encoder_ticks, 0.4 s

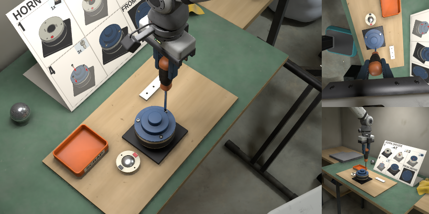R joints -26 24 106 0 50 98, 513 220 252, 0 0 -100, 95 31 0, 29. Torso joints 587. Camera 0 494 1014, 48 -24 -84, -45 -89 1
1753,2321,3259,2047,2612,3162,29,587

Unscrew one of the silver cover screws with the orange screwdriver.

1753,2326,3261,2046,2605,3162,0,587
